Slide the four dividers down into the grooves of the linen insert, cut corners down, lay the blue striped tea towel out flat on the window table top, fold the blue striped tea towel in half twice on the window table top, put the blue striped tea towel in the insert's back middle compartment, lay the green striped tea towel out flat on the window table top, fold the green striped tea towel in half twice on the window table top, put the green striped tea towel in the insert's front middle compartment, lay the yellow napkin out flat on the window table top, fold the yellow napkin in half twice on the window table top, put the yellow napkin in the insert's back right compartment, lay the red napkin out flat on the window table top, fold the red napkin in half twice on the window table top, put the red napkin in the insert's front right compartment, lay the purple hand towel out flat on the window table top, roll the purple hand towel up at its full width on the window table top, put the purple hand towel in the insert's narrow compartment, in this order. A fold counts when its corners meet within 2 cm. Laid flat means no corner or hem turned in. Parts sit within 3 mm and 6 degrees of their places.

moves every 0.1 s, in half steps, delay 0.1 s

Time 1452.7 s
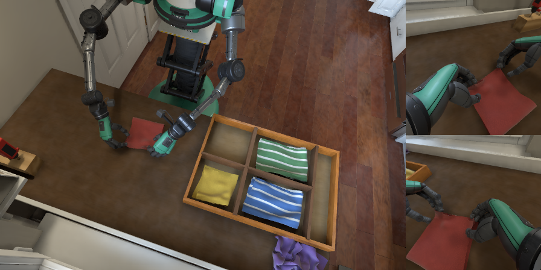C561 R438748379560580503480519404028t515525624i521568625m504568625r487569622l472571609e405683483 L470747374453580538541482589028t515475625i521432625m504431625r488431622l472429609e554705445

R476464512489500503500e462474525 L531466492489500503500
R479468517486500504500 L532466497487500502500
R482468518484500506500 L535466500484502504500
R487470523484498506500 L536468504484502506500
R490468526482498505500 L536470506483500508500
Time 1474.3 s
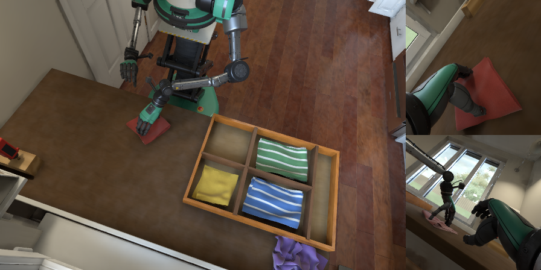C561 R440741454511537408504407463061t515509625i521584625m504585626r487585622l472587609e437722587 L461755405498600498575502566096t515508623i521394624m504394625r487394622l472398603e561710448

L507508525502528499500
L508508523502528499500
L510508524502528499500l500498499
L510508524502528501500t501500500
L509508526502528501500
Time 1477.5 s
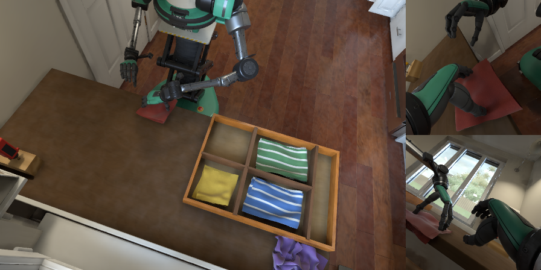C561 R440741454511537408504407463061t515509625i521584625m504585626r487585622l472587609e437722587 L469755430498600501594502465096t516509623i521394624m504393625r487394622l472396602e570705447

Lt501498501
hold
Lm500502501
Lt501499500
hold
hold
hold
hold
hold
Lt501499500
hold
hold
hold
Lm500502500
hold
hold
hold
hold
hold
Lm500502501
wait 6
Lt500499501
hold
hold
hold
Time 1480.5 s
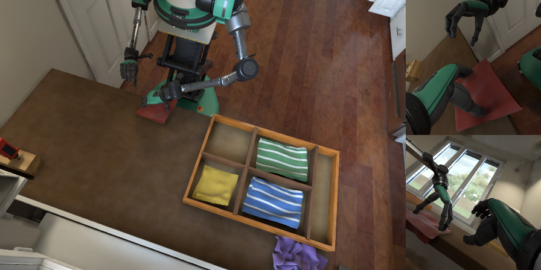C561 R440741454511537408504407463061t515509625i521584625m504585626r487585622l472587609e437722587 L469755430497600501594503465096t515509623i521394624m504394625r487394622l472396602e570705447

Lm501502501
hold
hold
hold
hold
hold
Lm500501500
hold
hold
Lt501500500
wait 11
L500490500
L502480501
L500472500t500501500
L499472502t499503500m500499500
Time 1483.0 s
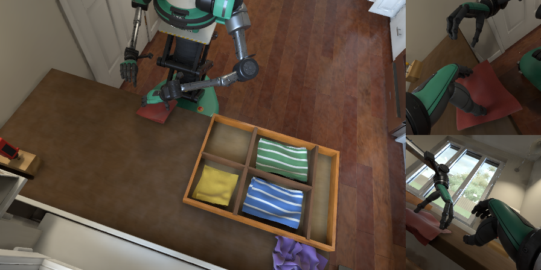C561 R440741454511537408504407463061t515509625i521584625m504585626r487585622l472587609e437722587 L469753430498600501594502465096t516508623i521394624m504395626r487394622l472396602e570705447

L500480500t499503500
L500492500
hold
hold
L504498501501496504500t500498501i500503501m500503500r500502500l500502501
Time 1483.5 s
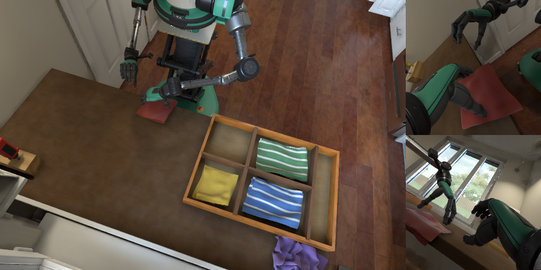C561 R440741454511537408504407463061t515509625i521584625m504585626r487585622l472587609e437722587 L469749430498600501594502465096t515512623i521394624m504394626r487394622l472396602e570703446

R502500501 L508494500500492508500t500492501i500508501m500508499r500508500l500506503
R506502502500498500500 L512494501501488513500t500489501i500513501m500511500r500511500l500508504
R508502502 L514492502501482517500t500488500i500512500m500512500r500511500
R506502502500498500500 L516492502500478521500t500488500i500511500m500512500r500511500l500505502
R508502502 L518490503500476523500t500497500i500501500m500501500r500507500l500507503
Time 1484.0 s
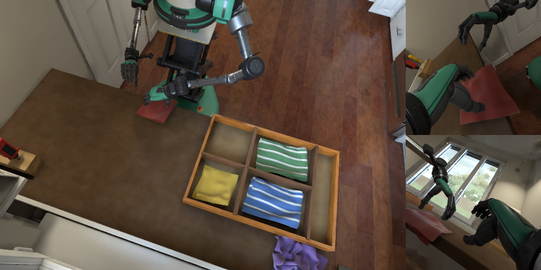C561 R441741454511537408505407463061t515509625i521584625m504585626r487585622l472587609e437722587 L471747431488599501596512475075t515498624i521409625m504408625r488407622l472404606e577704449

R508502502498498499500 L518490503501476525500t500487500i500507500m500504500r500506500l500508502
R508502502 L518490503501474525500t500496500i500504500m500505500r500502500
R508502500500498500500 L518490501501474525500m500505500r500502500
R510502501500498500500 L518490501499474525500t500496500i500502500m500501500
R510502501498496499500 L520490504502474523500t500501500i500500499m500501500
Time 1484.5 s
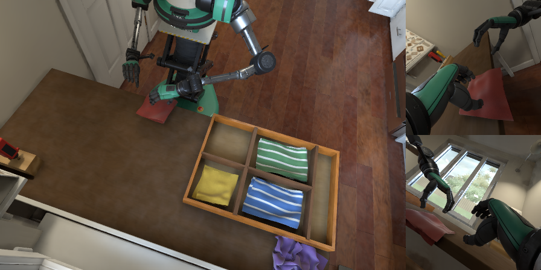C561 R443742454513537408505407464061t515509625i521584625m504585626r487585622l472587609e437722587 L475744431466594496594533497059t515490624i521416626m504415625r488414622l472413609e591705458

R510502503 L518490503502476523500i500499500
R508502502500498500500 L518490503499476525500i500499500
R510502503500498500500 L518490503499474525500
R512504501 L518494509499476525500
R512504501500496500500 L517498515495478526500
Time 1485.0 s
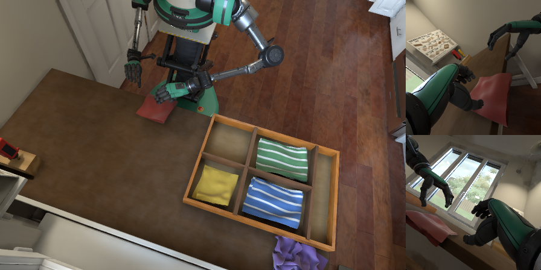C561 R446742455515536408506407465061t515509625i521584625m504585626r487585622l472587609e437722586 L479741431449585487583553518060t515490624i521416625m504415625r488414622l472413609e602704468

R516504501498496499500 L515504521490478526500
R520504502498496499500 L516508525489480526500
R523506500498496499500 L516510525489480526500
R523504500498496499500 L515512527486480527500
R525504501498496499500 L513514527486480527500
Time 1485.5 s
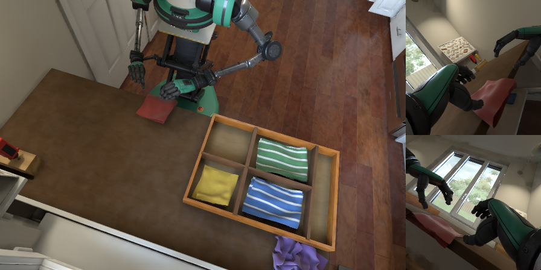C561 R451744455518534408506406466061t515509625i521584625m504585626r487585622l472587609e438723586 L483742436434569469564573526060t515490624i521416625m504415625r488414622l472413609e605712489

R525506501498494499500 L514514525487480525500
R523506500 L513512527487480525500
R523508500498496499500 L513514529487480525500
R523510500498496499500 L511518528484482527500
R523516498496496499500 L507528525485484525500
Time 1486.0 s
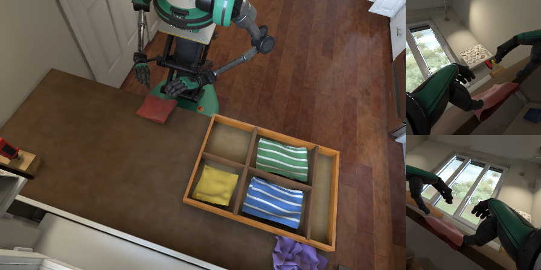C561 R457745455522533408507405468061t515509625i521584625m504585626r487585622l472587609e439724585 L486744443428547450540588525060t515490624i521416625m504415625r488415622l472413609e602719509

R524532494494496498500 L503540518487488523500
R523548492490498497500 L497548510488494520500
R519548491490498497500 L492548506490498514500
R516540494492500498500 L491540504491500510500
R511528497 L493530504494500507500
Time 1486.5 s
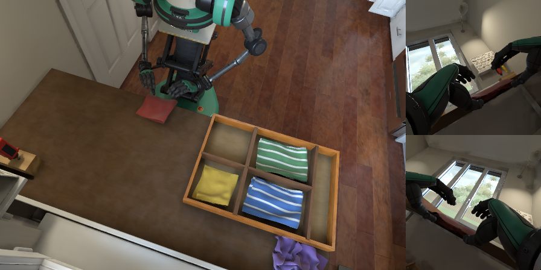C561 R463755453525526407506403475061t515509625i521584625m504585626r487585622l472587609e443728579 L486754446425528440522596517060t515490624i521416625m504415625r488415622l472413609e594725512

R509520498498500499500 L495522503496500505500
R504510499
Re491502495
R500500500 L500500500
hold
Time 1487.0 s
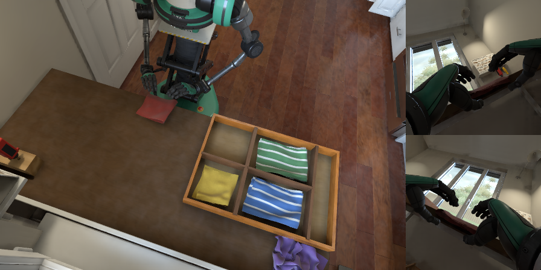C561 R464758453524524406506403476061t515509625i521584625m504585626r487585622l472587609e443730576 L485758446424524439519597514060t515490624i521416625m504415625r488415622l472413609e590728511

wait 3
R498498499
hold
hold
R500500500
hold
R501500498
R500500494 L497500495
R499500489498500499500 L495500488
R498500485 L492500485
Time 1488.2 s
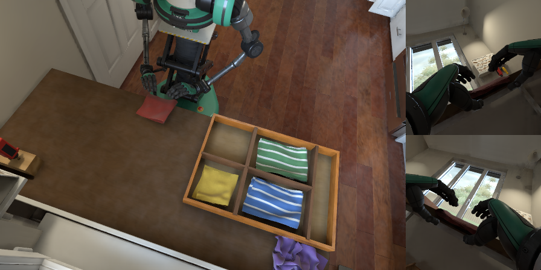C561 R464758453524524406506403476061t515509625i521584625m504585626r487585622l472587609e443730575 L485758446424524439519597515060t515490624i521416625m504415625r488415622l472413609e590728511

R499500481 L490500483
R498502479 L490500483
R496500476 L489500480
R495500474 L489500480
R496494478499500502500e488506482 L488494482
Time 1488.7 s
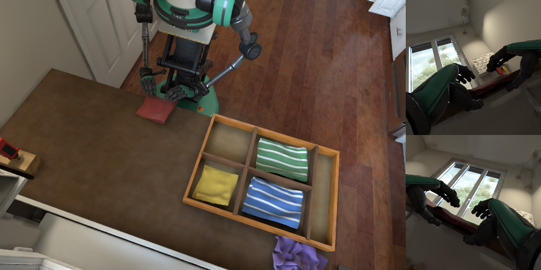C561 R464758447524523406506403477061t515509625i521584625m504585626r487585622l472587609e443733571 L483758442424524439519597515060t515490624i521416625m504415625r488415622l472413609e587730508

R498486487 L493486490
R499480496 L497478495
R500476500 L501476498
R500474500 L500476500
R500474500 L499474502
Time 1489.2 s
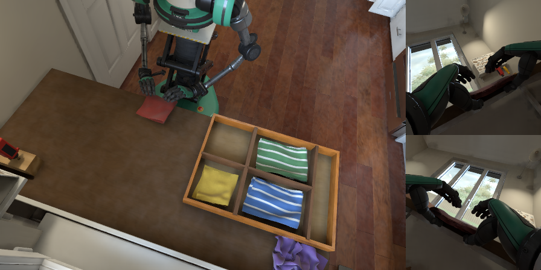C561 R463755444524523406506403477061t515509625i521584625m504585626r487585622l472587609e441733569 L481755439424524439519597515060t515490624i521416625m504415625r488415622l472413609e587730507

R499474502t500501500 L499474502
R501474502 L501474502
R501478502 L501476502
R500482500 L501480498
R499486498 L499486496
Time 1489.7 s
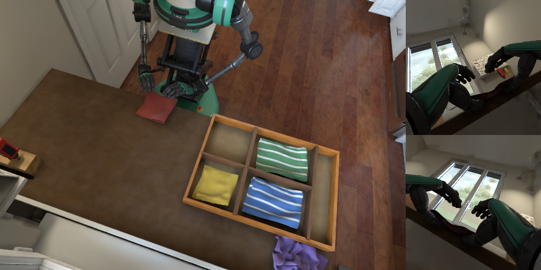C561 R463748445524524406506403477061t515509625i521584625m504585626r487585622l472587609e440732572 L481748439424524439519597515060t515490624i521416625m504415625r488415622l472413609e590728509

R497492495 L500492494
R497496495 L499494496
hold
R500498500
L500500500
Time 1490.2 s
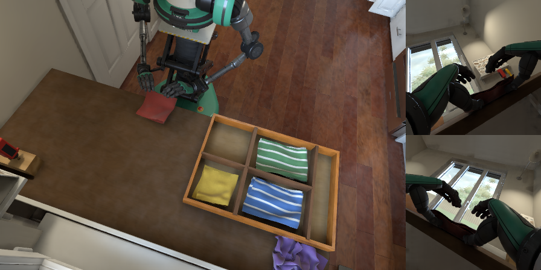C561 R463746444524523406506403477061t516509625i521584625m504585626r487585622l472587609e440732572 L481746438424524439519597515060t515490624i521416625m504415625r488415622l472413609e590728509

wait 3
R500502500t499504500i500495501m500495500r500495500l500495500 L500502500t500495500i500505500m500505500r500505500l500507500
R499506502 L500506500
R499508502t500504500i500495500m500495500r500495500l500496500 L500508500t500495500i500505500m500505500r500505500l500506500
R501508502t500504500i500495500m500494500r500495500l500496500 L502508501t500496500i500505500m500505500r500505500l500507500
R502506501t500504500i500494500m500494500r500495500l500496500 L501508502500498500500t500496500i500505500m500505500r500505500
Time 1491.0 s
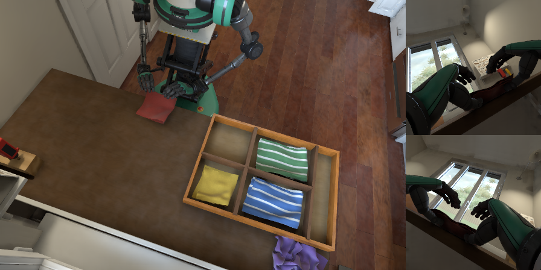C561 R463748444524523406506403478052t515513625i521579626m504580626r487580622l472582609e440732572 L481747438424524439519597514050t515486624i521421625m504420625r488419622l472420609e590728508

R500506500t500504500i500494500m500494500r500495500l500496500 L501508502t499496500i500505500m500505500r500506500l500506500
R500506500t500504500i500494500m500494500r500495500l500496500 L500508500t499496500i500505500m500505500r500506500l500506500
R499508502t500505500i500493500m500494500r500495500l500496500 L501508498t500496500i500505500m500505500r500506499l500506500
R499508502501500498500t500505500i500494500m500494500r500495500l500496500 L502508499t500496500i500505500m500505500r500506500l500505500
R499506502t500505500i500493500m500494500r500495500l500496500 L502508501t500495500i500505500m500505500r500505500l500505500
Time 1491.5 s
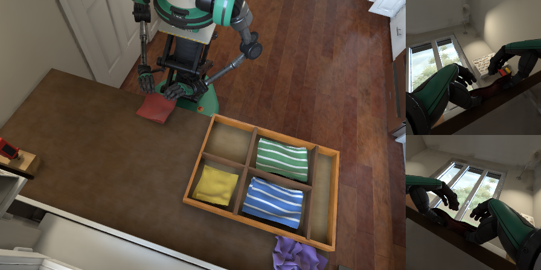C561 R463749444524523406506403478036t515519625i521570626m504570626r487572622l472575609e440732571 L481749438425524439519597515036t515480625i521429625m504428625r488429622l473430609e589729509

R499506502t500505500i500493500m500494500r500495500l500495500 L501508502t500495500i500505500m500505500r500505500l500504500
R499506502t500506500i500493500m500494500r500495500l500495500 L499508502t500495500i500505500m500505500r500506500l500505500
R500508500t500506499i500493499m500494499r500495500l500495500 L500508500t500495500i500505500m500505500r500505500l500504500
R500508500t500506499i500493499m500494499r500495500l500495500 L502508501t500495500i500505500m500505500r500505500l500504500
R500508500t500505500i500494500m500494500r500495500l500494500 L501508502t500495500i500505500m500505500r500506500l500504500
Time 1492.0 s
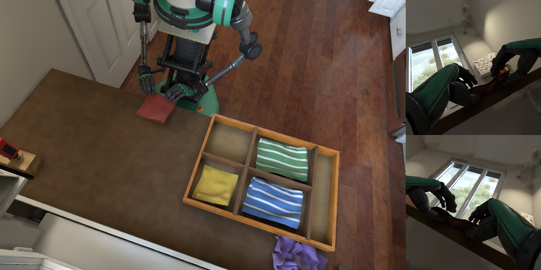C561 R463751445524523406505403477017t515527625i521559626m504560626r487564622l472568609e440732571 L482752439425524439519597515021t515473625i521437625m504436625r488437622l473438609e588729508

R499508502t500504500i500496500m500495500r500494500l500494500 L501508502t500495500i500505500m500505500r500506500l500504500
Rt500504500i500495500m500495500r500494500l500494500 Lt500495500i500505500m500505500r500506500l500504500
Rt500505500i500494499m500495500r500494500l500494500 Lt500494500i500506500m500505500r500506500l500504500
Rt500505500i500494499m500495500r500494500l500494500 Lt500494500i500506500m500506500r500506500l500504500
Rt500505500m500495500r500494500l500494500 Lt500494500i500506500m500506500r500506500l500504500
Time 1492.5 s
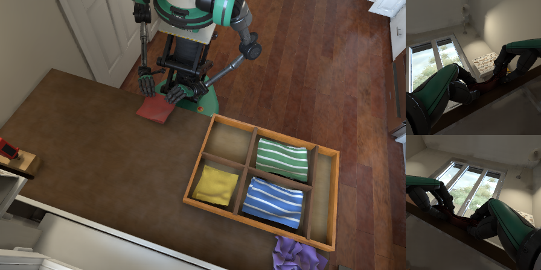C561 R463753445524523406505403477003t515534624i521551626m504552625r487555622l472558610e441732571 L482753439425524439519597515005t515465625i521445626m504444626r488447622l473444609e588729508

Rt500507500r500494500l501494500 Lt500493500i500507499m500506500l500505500
Rt500509498i499496499m501497499l501494500 Lt500491499m500506499r500503499l500505500
Rt502521493i498489496m501494497 Lt500488496i499508497m500503498
Rt503531487i498483493m501490495 Lt502476491i498514495m500506496
Rt504533485i498481491m501490494 Lt503467486i498520492m501509495
